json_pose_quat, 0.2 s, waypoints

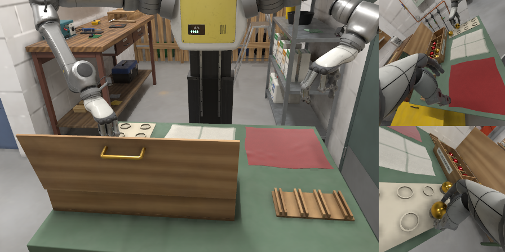R 513 -308 39, 0 1 -100, 70 72 0, 34, tips 13 15 134, 16 84 135, 7 47 80, -11 44 71. L 503 346 202, 0 0 -100, -46 89 0, 68, tips 12 -9 134, 26 -93 136, 7 -93 135, -11 -44 71. Base. Camera 1345 72 539, -88 -12 -47, -11 99 -3
{"right": {"position": [0.513, -0.308, 0.039], "rotation": [0.001, -0.377, -0.926, -0.002], "gripper": 0.034, "thumb": [0.013, 0.015, 0.134], "index": [0.016, 0.084, 0.135], "middle": [0.007, 0.047, 0.080], "ring": [-0.011, 0.044, 0.071]}, "left": {"position": [0.503, 0.346, 0.202], "rotation": [0.001, -0.237, 0.971, -0.002], "gripper": 0.068, "thumb": [0.012, -0.009, 0.134], "index": [0.026, -0.093, 0.136], "middle": [0.007, -0.093, 0.135], "ring": [-0.011, -0.044, 0.071]}, "base": [0.000, 0.000, 0.000]}

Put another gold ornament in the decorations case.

{"right": {"position": [0.512, -0.308, 0.039], "gripper": 0.031, "thumb": [0.012, 0.016, 0.134], "index": [0.016, 0.079, 0.135]}}
